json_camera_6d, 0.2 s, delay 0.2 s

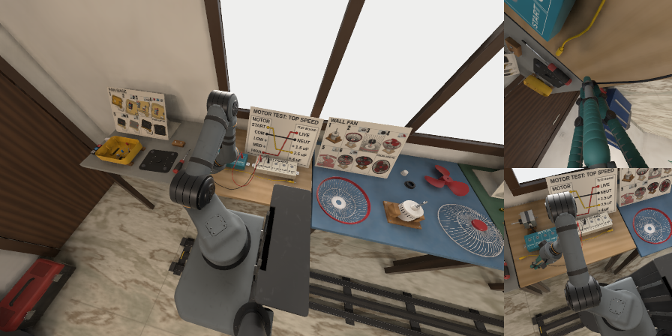R -297 25 958, -66 30 69, 71 54 45, 15. Base. Head -77 54. Camera 857, 0 -58 -81
{"arm": {"position": [-0.297, 0.025, 0.958], "rotation": [0.237, -0.791, 0.564, 0.714, 0.535, 0.451], "gripper": 0.015}, "base": [0.000, 0.000, 0.000], "head": [-1.350, 0.949]}

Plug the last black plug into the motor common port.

{"arm": {"position": [-0.297, 0.022, 0.956], "rotation": [0.235, -0.793, 0.562, 0.736, 0.523, 0.431], "gripper": 0.000}, "base": [0.000, 0.000, 0.000], "head": [-1.349, 0.949]}
